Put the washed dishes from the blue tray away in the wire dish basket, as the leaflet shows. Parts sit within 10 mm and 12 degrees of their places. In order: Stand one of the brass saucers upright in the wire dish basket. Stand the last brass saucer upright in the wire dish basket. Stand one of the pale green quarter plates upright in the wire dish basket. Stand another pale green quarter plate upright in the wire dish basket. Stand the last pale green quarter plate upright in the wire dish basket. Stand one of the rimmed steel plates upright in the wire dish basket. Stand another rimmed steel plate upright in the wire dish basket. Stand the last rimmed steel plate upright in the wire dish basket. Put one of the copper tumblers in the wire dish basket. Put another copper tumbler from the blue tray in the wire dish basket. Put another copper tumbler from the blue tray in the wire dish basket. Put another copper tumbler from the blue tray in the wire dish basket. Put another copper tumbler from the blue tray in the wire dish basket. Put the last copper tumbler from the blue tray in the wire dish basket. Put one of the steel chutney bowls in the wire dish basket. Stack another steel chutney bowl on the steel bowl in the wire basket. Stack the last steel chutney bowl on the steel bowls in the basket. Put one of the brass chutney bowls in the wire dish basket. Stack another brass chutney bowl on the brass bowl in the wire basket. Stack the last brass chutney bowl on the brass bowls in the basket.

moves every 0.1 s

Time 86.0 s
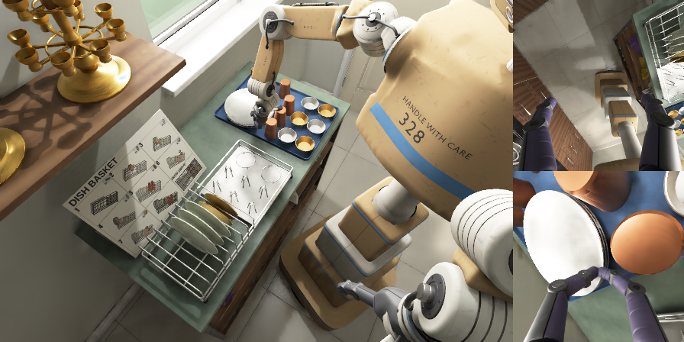C558 R499739466483590541521544413000t500494645i500505645e517623458 L544628261500600500445500584126t500575646i500426647e600557263

R502498500498499500500t500503498i500495497
R501498500497499500500t500493500i500506500
R501500500496500500500t500488501i500512501
R501504499496500499500i500512502
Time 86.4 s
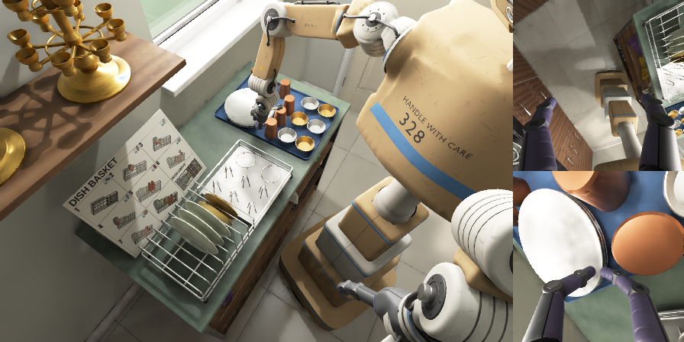C558 R499739466483591537522540411011t500485645i500512645e518622460 L545628261500600500445500584126t500575646i500426647e600557263

R501508500t500494501i500508502
R502509499
R502506499
R502503500
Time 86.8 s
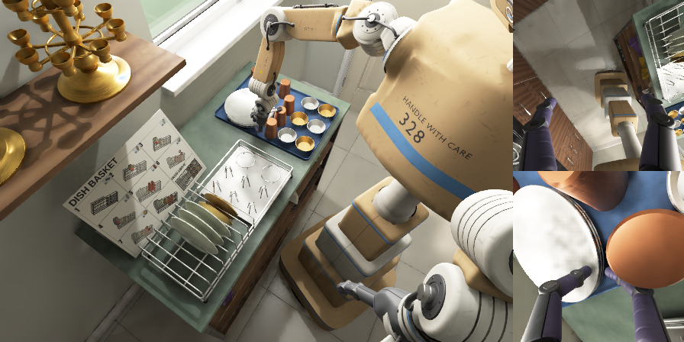C558 R499743466484592536523539411019t500482646i500517647e518625458 L544628261500600500445500584126t500575646i500426647e600557263

R501501500
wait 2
Rt500505500i500495500
hold
Ri500495500
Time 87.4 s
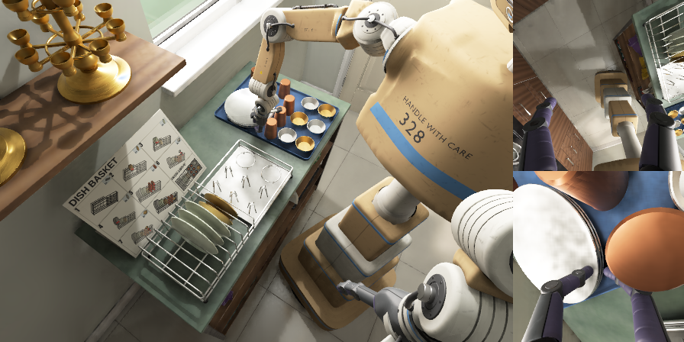C558 R499744466483592536523539411013t500485646i500515647e518625458 L544628261500600500445500584126t500575646i500426647e600557263

Rt500505500i500495500
Ri500495500
Rt500499500i500494500
Rt500501499i500498499
Rt500506498i500491496
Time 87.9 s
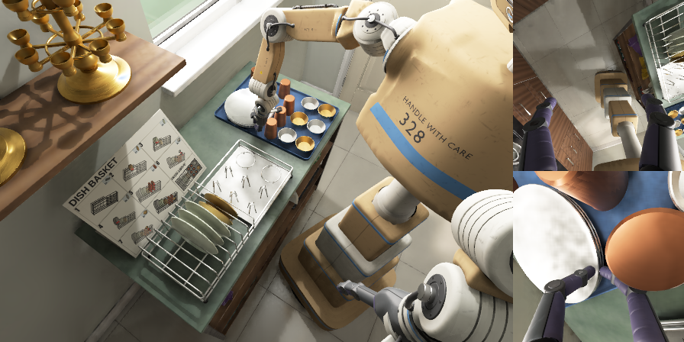C558 R499744466483592536523539411006t500487646i500509647e518625458 L545628261500600500445500584126t500575646i500426647e600557263

Rt500507498i500492496
hold
Rt500505498i500491496
Rt500506498i500490496
Ri500489495
Rt500507497i500487494
Rt500508497i500486494
R501498500t500509496i500485493
R501496500i500483492
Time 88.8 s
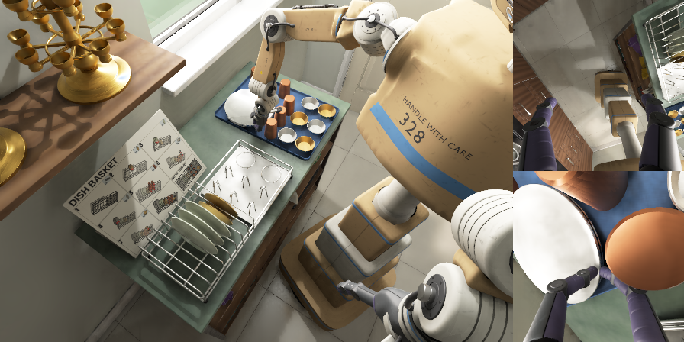C558 R499744466484592536523539411000t500491645i500508646e518625458 L544628261500600500445500584126t500575646i500426647e600557263

R501494500t500510495i500482491
R502492500t500511495i500481490
R502491499t500512495i500480490
R501492499t500513494i500479489
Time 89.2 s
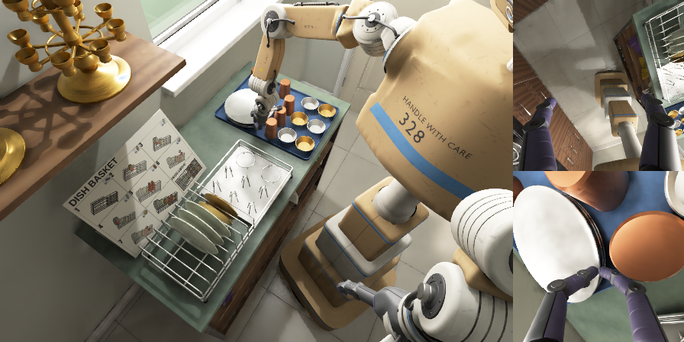C558 R499741466483592536523539411000t500492645i500507646e518623459 L544628262500600500445500584126t500575646i500426647e600557263

R501495500
R501497500t500515493i500477488
Rt500515492i500476487
Rt500516492i500475486
Rt500516491i500474484
Rt500517491i500473484
Rt500518490i500472483
Rt500519490i500471482
Rt500519489i500470481
R502498500t500520489i500469480
Rt500521488i500468479
Ri500467478
R502498500t500522487i500466477
hold
Rt500523486i500464475
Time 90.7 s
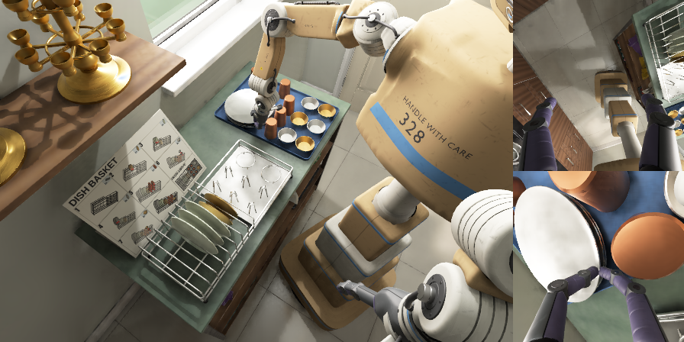C558 R499740466483592536523539411000t500493645i500507646e518622460 L544628261500600500445500584126t500575646i500426647e600557263

R501497497t500524485i500464474
R501496494t500525485i500463473
R500497491t500525484i500462472
R500498489
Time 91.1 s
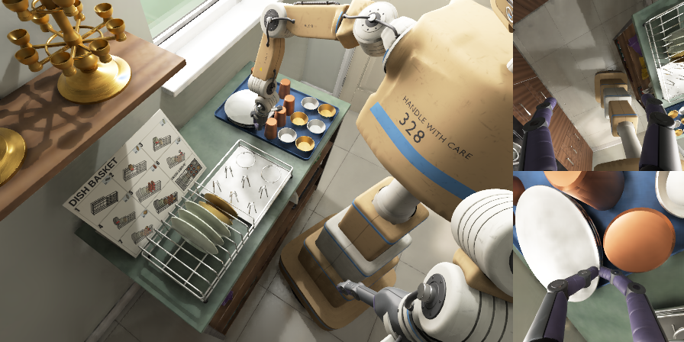C558 R499740464483592536523539411000t500493645i500507646e518623459 L545628261500600500445500584126t500575646i500426647e600557263

R500499490t500526483i500461471
R500500494t500524486i500464475
R500500497t500511495i500482491
Rt500499500i500501500
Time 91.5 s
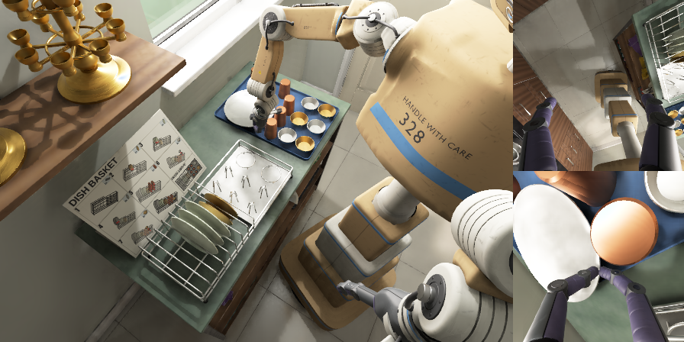C558 R498741461483592536523539411000t500492645i500507646e517624458 L544628261500600500445500584126t500575646i500426647e600557263

Rt500497500i500502500
Rt500496500i500504500
Ri500503500
Rt500498500i500503500
Ri500503500
Rt500498500i500503500
R502499501
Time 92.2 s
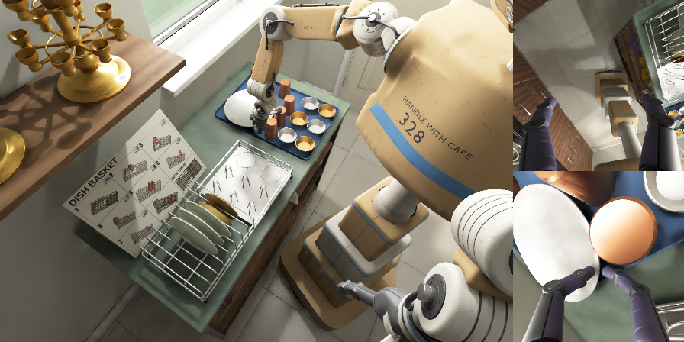C558 R498741461483592536523539411010t500487645i500513646e517624458 L544628261500600500445500584126t500575646i500426647e600557263

R502500503t500500501i500499500
R501501503t500502500i500495499
Rt500500501i500499500
Rt500500501
Rt500502501i500499501
Rt500506500i500496501
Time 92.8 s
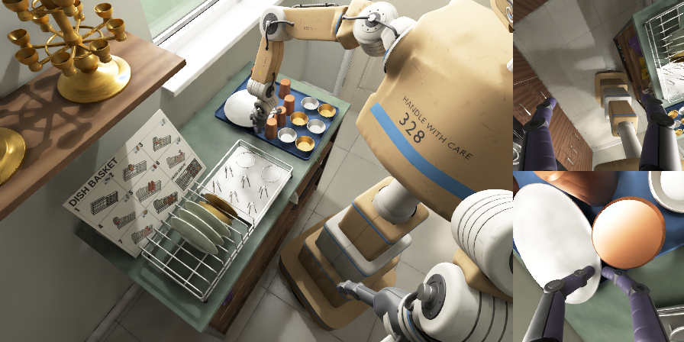C558 R498741462483592536523539411008t500487647i500512646e517624458 L544628261500600500445500584126t500575646i500426647e600557263

Rt500506499
Rt500502499i500494499
Rt500504498i500495498
Rt500515493i500479489
Rt500526485i500466477
Rt500530481i500460469
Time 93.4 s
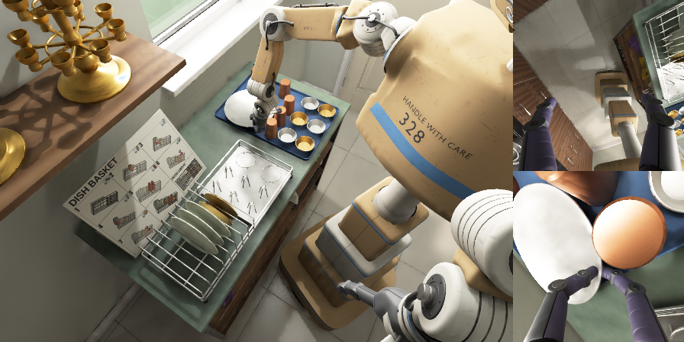C558 R498741462483592536523539411000t500493645i500508646e517624458 L544628261500600500445500584126t500575646i500426647e600557263

Rt500528482
Rt500527483i500459469
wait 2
R502491499
R502483500
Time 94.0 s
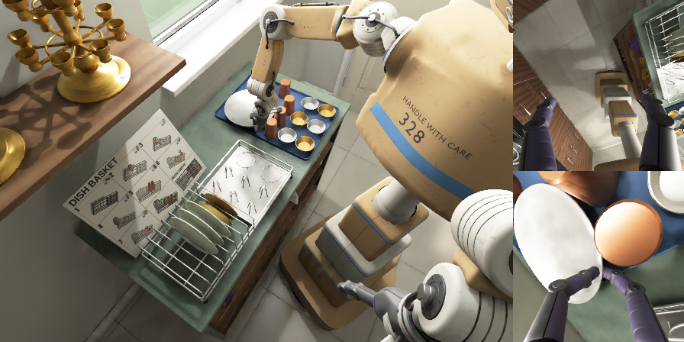C558 R498739462483592536523539411000t500494645i500508646e517623458 L544628261500600500445500584126t500575646i500426647e600557263

R501480500
R501480501499500500500
R501476502498500499500
R502470503497500499500
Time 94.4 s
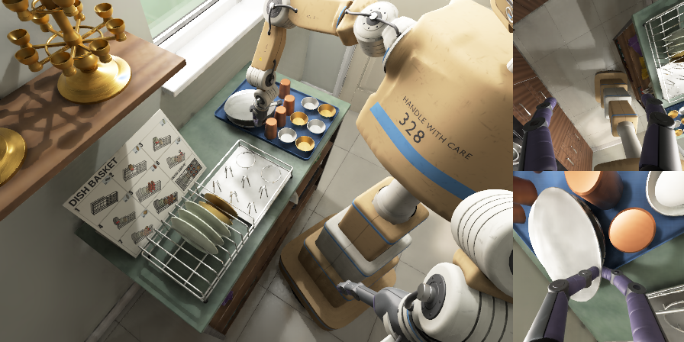C558 R498730463484593534523537410000t500494645i500507646e519617463 L544628261500600500445500584126t500575646i500426647e600557263

R502464505496500499500
R501460507494500498500
R500460511490500497500
R499461515487500497500i500461471
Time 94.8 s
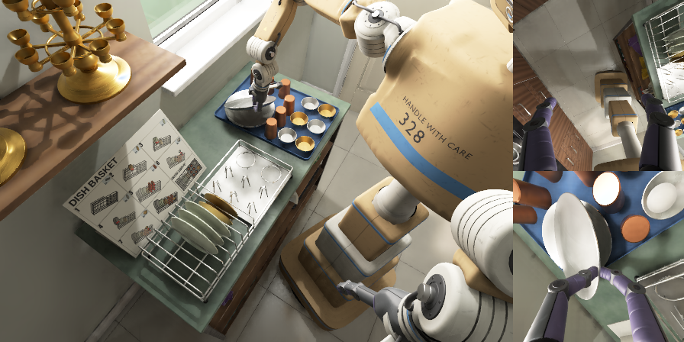C558 R498714466487597523524525406000t500493645i500506645e530604474 L545628261500600500445500584126t500575646i500426647e600557263

R498464517485500496500e533478520
R497466519483500495500e531486516
R497470519483501495500e521491509
R497475519483501496500
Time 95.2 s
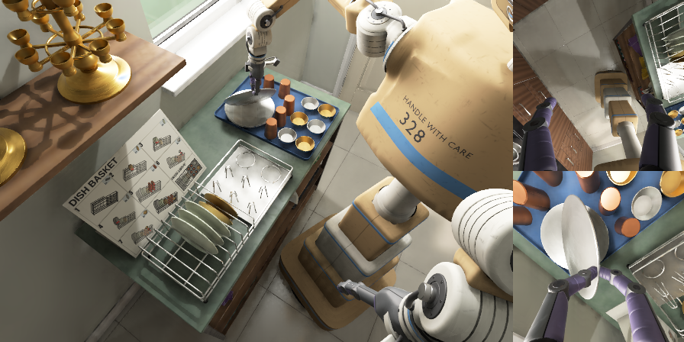C558 R497701474494600498524500403000t500493645i500506645e543596481 L545628262500600500445500584126t500575646i500426647e599557263

R497478519483500496500
R498478517483500496500
R498470512484502497500
R499461506486504498500t500528482i500463473
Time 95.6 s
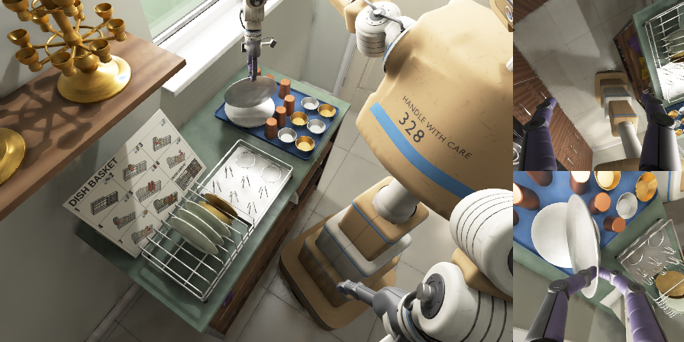C558 R495690480498596474522475406000t500493646i500506645e543595481 L544628262500600500445500584126t500575646i500426647e599557263

R502454497489507499500
R504450488492509501500
R507451479493509501500
R510457470494508501500e525483504
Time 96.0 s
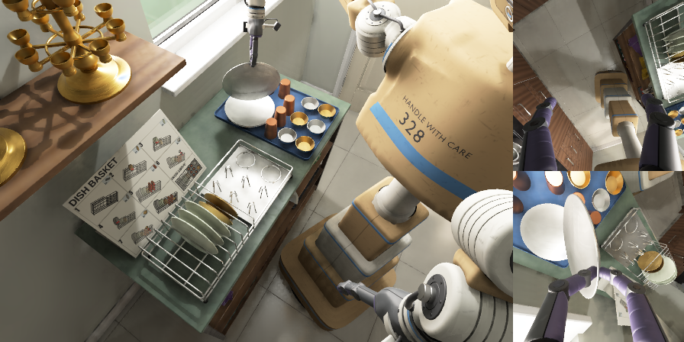C558 R496670473493593463511464407000t500493646i500506645e551589483 L545628261500600500445500584126t500575646i500426647e600557263

R514469461494508500500e528487504
R517479453494507500500
R516486451494506501500
R514488450495506501500
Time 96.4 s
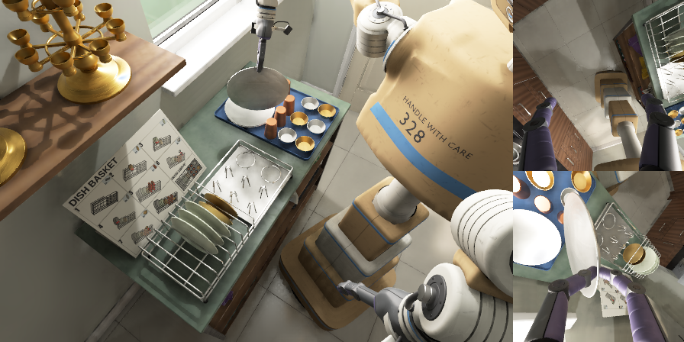C558 R502661453488590457501457410000t500493646i500506645e564587485 L545628261500600500445500584126t500575646i500426647e599557263

R510488448494507500500
R504487447493508501500
R497486447493508501500
R491486449493508501500
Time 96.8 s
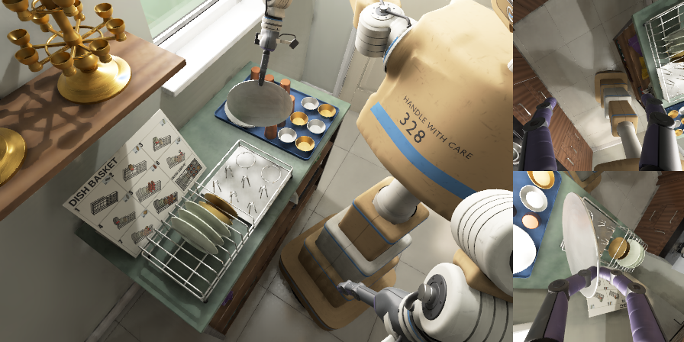C558 R502656431482586452491450414000t500493646i500506645e567592486 L545628261500600500445500584126t500575646i500426647e599557263

R485485449493509501500
R483485452493509501500
R482484452492509502500
R481484453493509502500
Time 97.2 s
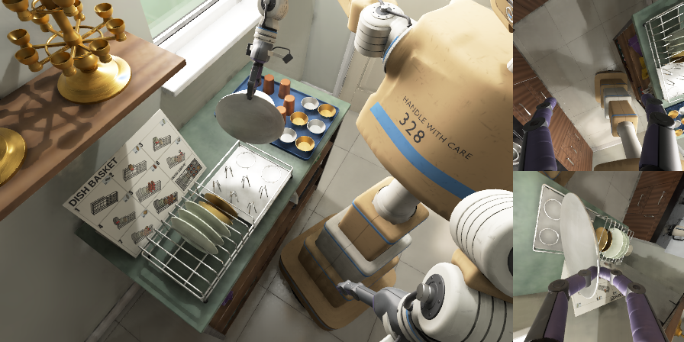C558 R493650410473581447481442421000t500493646i500506645e555595485 L544628261500600500445500584126t500575646i500426647e599557263

R481484452493509502500
R482484453493509502500
R482484453493509502500
R481485453493509501500
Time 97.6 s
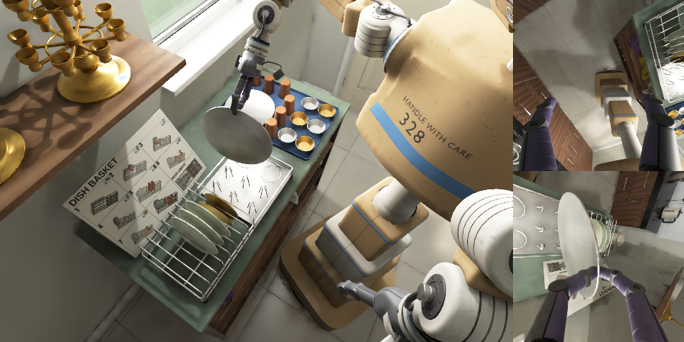C558 R484645390465575444472434430000t500493646i500506645e536597478 L544628261500600500445500584126t500575646i500426647e599557263

R480487453494508501500
R479488452495507502500
R477490453496506502500e458505460 Le498501502
R476491453496505502500
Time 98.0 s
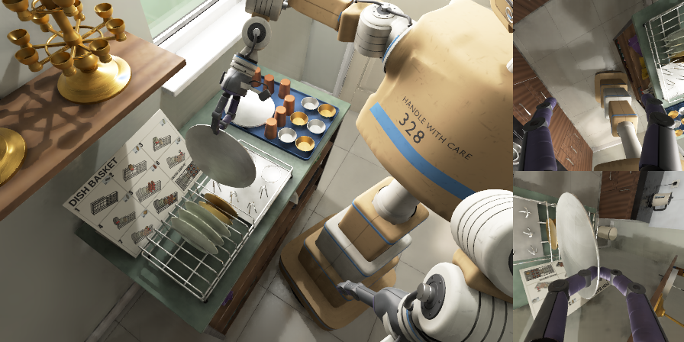C558 R473641370459571442466429438000t500493646i500506645e517600463 L544628261500600500445500584126t500575646i500426647e600557263

R475493454497504502500t500529481i500463474
R475496455498503501500
R473497455
R473498455
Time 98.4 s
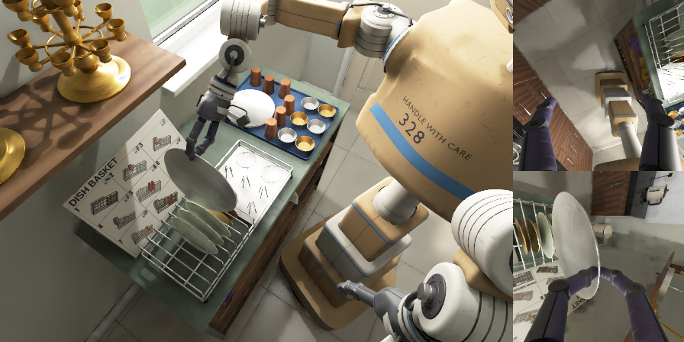C558 R461640350457569442464428441000t500493645i500506645e504601443 L544628261500600500445500584126t500575646i500426647e600557263

R473498457499502502500
R473498457e487498455
R473497455
R473499456499501502500
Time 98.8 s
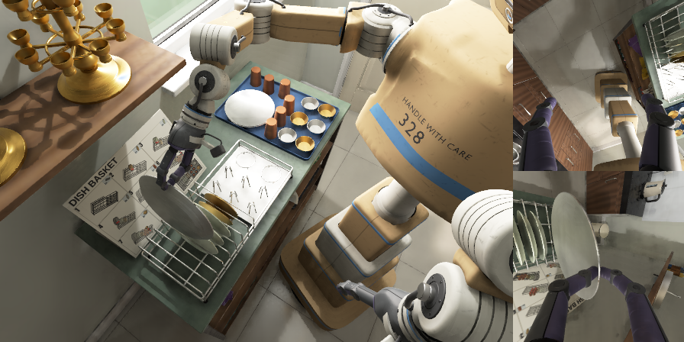C558 R449640330456569442463427442000t500493645i500506645e498601423 L544628261500600500445500584126t500575646i500426647e600557263

R475505459
R477512464499502501500
R483520473
R489526482
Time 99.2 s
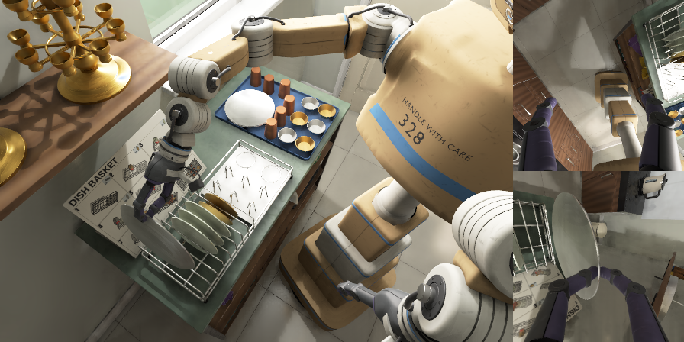C558 R439647316455568442462427443000t500493645i500506645e498602405 L544628261500600500445500584126t500575646i500426647e600557263

R494529491
R498529497
R500523500
R501515501
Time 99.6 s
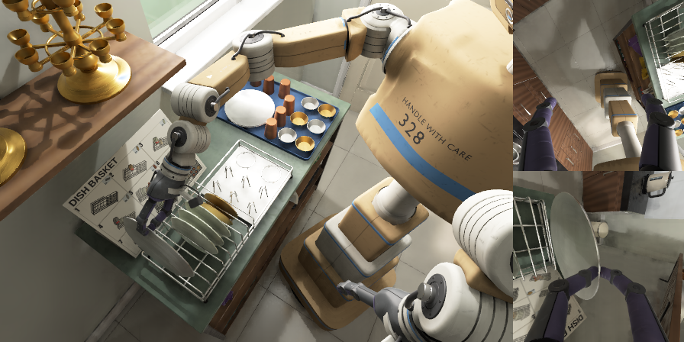C558 R438659314455568442463427443000t500493645i500506645e499609402 L544628261500600500445500584126t500575646i500426647e600556263

R502506501
R502501501
hold
hold
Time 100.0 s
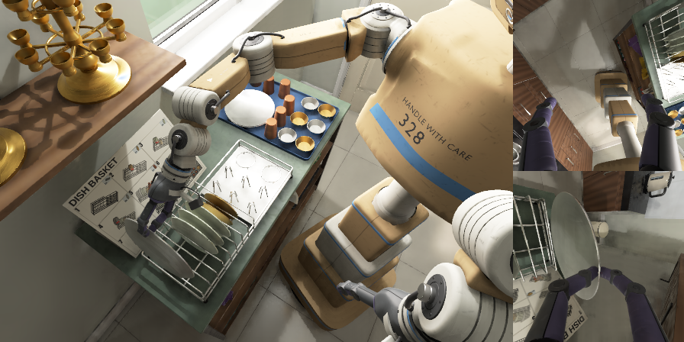C558 R437660314454568442463427443000t500493645i500506645e499610402 L544628261500600500445500584126t500575646i500426647e600557263

hold
hold
hold
R503497501
hold
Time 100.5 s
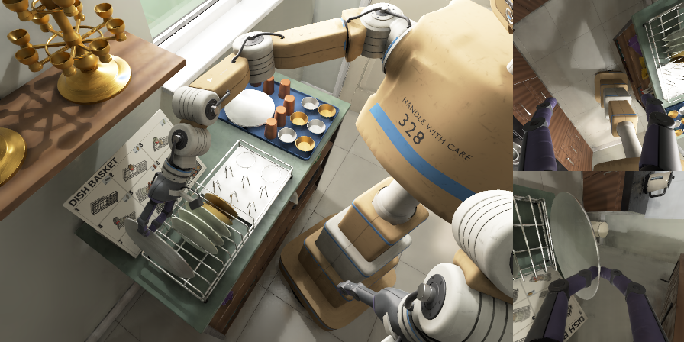C558 R437660314454568442463427443000t500493645i500506645e499610402 L544628261500600500445500584126t500575646i500426647e600557263

hold
hold
R502500500502500499500
R502503500504500498500
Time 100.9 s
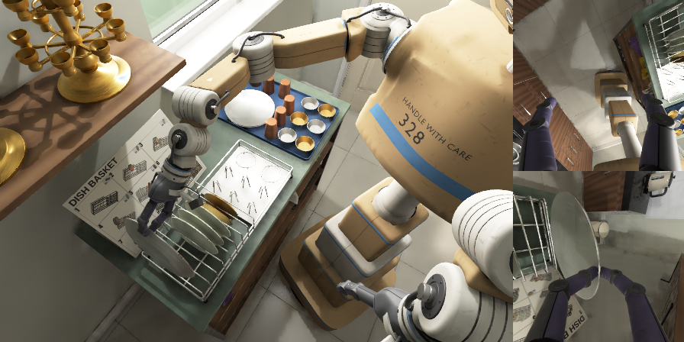C558 R437660314455569443462427442000t500493645i500506645e499610401 L544628261500600500445500584126t500575646i500426647e600557263

R503508500505500497500
R502513501504500498500
R502518501502500499500
R503522501
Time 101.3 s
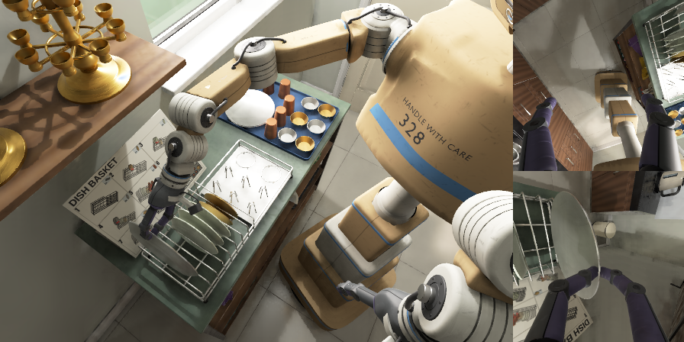C558 R437667314457573447460432438000t500493645i500506645e500610396 L544628261500600500445500584126t500575646i500426647e600557263

R503527501
R502530500
R501528498
R500525497
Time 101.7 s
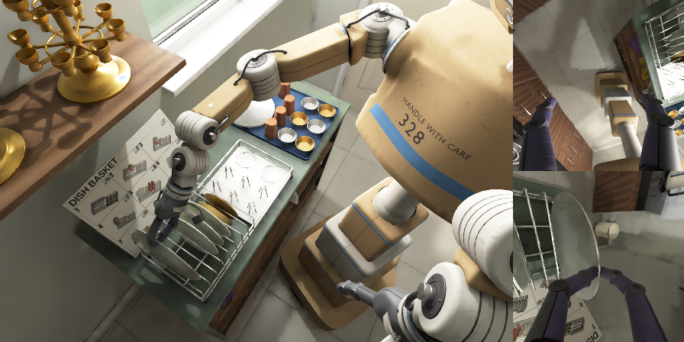C558 R437680313458573447460432438000t500493645i500506645e502617393 L544628261500600500445500584126t500575646i500426647e600557263

R500521496
R500519496
R502513497
R503507499t500522487i500470482
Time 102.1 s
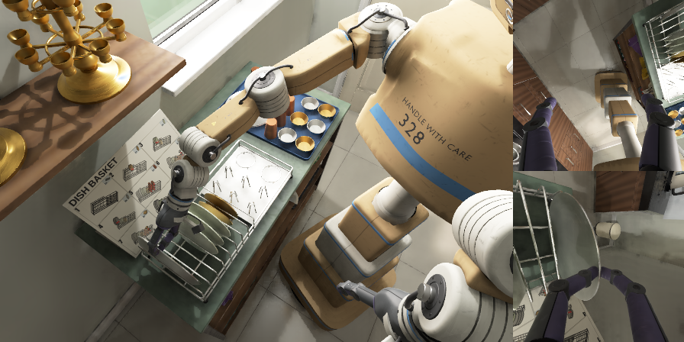C558 R435689311458573447460432438000t500493645i500507646e507621383 L544628261500600500445500584126t500575646i500426647e600557263

Rt500508496i500489495e510500482
R504497502t500499500i500501500e505499491
Rt500497500i500503500e503500496
Rt500495500i500504500e501500497
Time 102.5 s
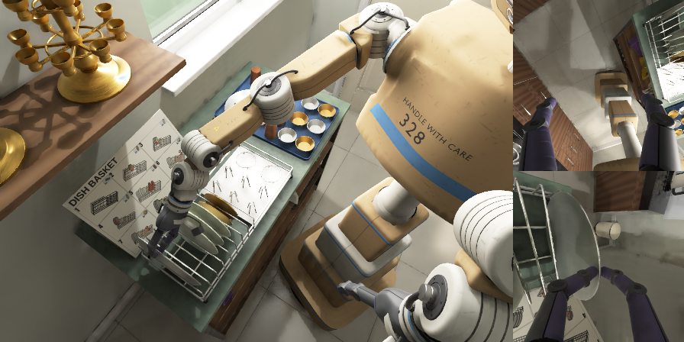C558 R435690311457573447460432438002t500491646i500509646e509620378 L545628261500600500445500584126t500575646i500426647e600556263

Rt500492500i500508500e500500499
Re500500499
Re500500498
Re501500497
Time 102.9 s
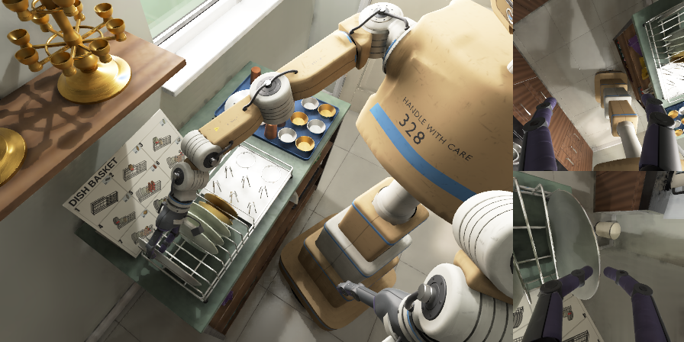C558 R435690311457573447460432438016t500483646i500516646e509620379 L544628261500600500445500584126t500575646i500426647e600557263

Re501500497
Re501500497
Re501500498
Re500500498
